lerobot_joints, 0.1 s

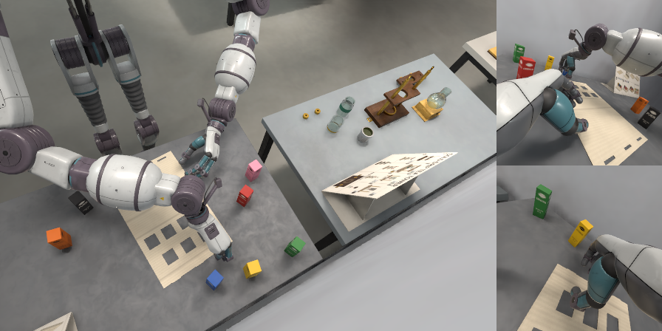R joints 60 13 -65 74 20 -64 51, 795 80 35, 1 1 -100, 99 12 1, 37, tips 23 19 142, 23 97 143, 8 55 93. L joints 16 55 -48 109 22 5 78, 505 116 50, 10 -86 -50, -97 2 -24, 41, tips 22 -27 153, 30 -89 155, 6 -89 154. Torso joints 550. Base. Camera 978 -81 1049, -34 35 -88, 49 86 15
{"right_j1.pos": 59.9, "right_j2.pos": 12.8, "right_j3.pos": -64.9, "right_j4.pos": 73.5, "right_j5.pos": 19.8, "right_j6.pos": -64.0, "right_j7.pos": 51.3, "right_grip.pos": 31, "right_thumb_x.pos": 22.8, "right_thumb_y.pos": 19.0, "right_thumb_z.pos": 141.7, "right_index_x.pos": 22.7, "right_index_y.pos": 97.4, "right_index_z.pos": 143.0, "right_middle_x.pos": 8.5, "right_middle_y.pos": 54.6, "right_middle_z.pos": 92.7, "left_j1.pos": 16.2, "left_j2.pos": 55.3, "left_j3.pos": -47.9, "left_j4.pos": 108.7, "left_j5.pos": 21.5, "left_j6.pos": 5.1, "left_j7.pos": 78.2, "left_grip.pos": 35, "left_thumb_x.pos": 21.7, "left_thumb_y.pos": -27.1, "left_thumb_z.pos": 153.4, "left_index_x.pos": 29.8, "left_index_y.pos": -88.6, "left_index_z.pos": 154.7, "left_middle_x.pos": 5.9, "left_middle_y.pos": -89.0, "left_middle_z.pos": 154.5, "t1.pos": 550.0, "forward.pos": 0.0, "left.pos": 0.0, "turn_left.pos": 0.0}

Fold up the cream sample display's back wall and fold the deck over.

{"right_j1.pos": 59.9, "right_j2.pos": 12.6, "right_j3.pos": -64.9, "right_j4.pos": 73.4, "right_j5.pos": 19.7, "right_j6.pos": -64.0, "right_j7.pos": 51.3, "right_grip.pos": 31, "right_thumb_x.pos": 23.3, "right_thumb_y.pos": 18.9, "right_thumb_z.pos": 141.7, "right_index_x.pos": 22.2, "right_index_y.pos": 97.2, "right_index_z.pos": 143.0, "right_middle_x.pos": 8.5, "right_middle_y.pos": 54.5, "right_middle_z.pos": 92.5, "left_j1.pos": 16.5, "left_j2.pos": 55.3, "left_j3.pos": -48.1, "left_j4.pos": 108.6, "left_j5.pos": 21.6, "left_j6.pos": 5.0, "left_j7.pos": 78.3, "left_grip.pos": 35, "left_thumb_x.pos": 21.8, "left_thumb_y.pos": -26.8, "left_thumb_z.pos": 153.4, "left_index_x.pos": 29.8, "left_index_y.pos": -88.8, "left_index_z.pos": 155.0, "left_middle_x.pos": 5.9, "left_middle_y.pos": -89.1, "left_middle_z.pos": 154.4, "t1.pos": 550.0, "forward.pos": -0.1, "left.pos": 0.0, "turn_left.pos": 0.0}
